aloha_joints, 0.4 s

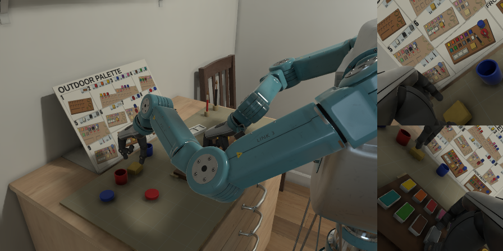R joints 71 8 -95 101 25 -90 96, 443 38 40, 0 0 -100, 100 0 0, 14, tips 16 26 124, 15 65 125, 7 44 63. L joints 53 22 -41 76 20 -73 40, 640 208 60, 0 0 -100, -99 -13 0, 27, tips 15 -18 124, 15 -76 125, 6 -43 74. Torso joints 304. Base. Camera 88 742 554, 49 -75 -45, -84 -55 0
[0.929, 0.381, -0.717, 1.332, 0.345, -1.271, 0.692, 0.28, 0.015, -0.018, 0.124, 0.015, -0.076, 0.125, 0.006, -0.043, 0.074, 1.232, 0.145, -1.658, 1.760, 0.441, -1.572, 1.667, 0.15, 0.016, 0.026, 0.124, 0.015, 0.065, 0.125, 0.007, 0.044, 0.063, 0.304, 0.000, 0.000, 0.000]

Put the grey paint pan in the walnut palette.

[0.929, 0.381, -0.717, 1.332, 0.345, -1.272, 0.692, 0.28, 0.015, -0.018, 0.124, 0.015, -0.076, 0.125, 0.006, -0.044, 0.074, 1.231, 0.145, -1.658, 1.764, 0.442, -1.575, 1.669, 0.18, 0.016, 0.024, 0.124, 0.015, 0.067, 0.125, 0.007, 0.044, 0.063, 0.304, 0.000, 0.000, 0.000]
